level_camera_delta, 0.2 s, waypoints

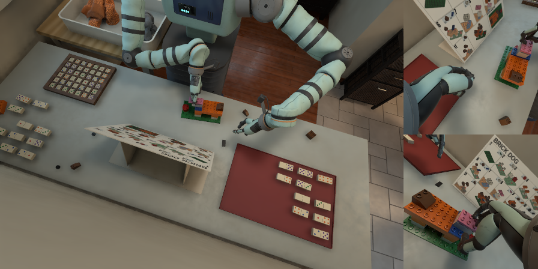R 29 761 498, 12 99 -4, -27 0 -96, 25, tips 14 13 91, 13 65 92, 6 36 62. L 225 719 359, 0 77 64, 61 -51 61, 0, tips 29 -68 79, 24 -95 101, 5 -34 55. Base. Camera 1597, 6 92 39, 100 -6 0

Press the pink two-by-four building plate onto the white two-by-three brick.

R500501501500500500501t500500500i500499501m500500500 L500500500t499502501i500502501m500500498
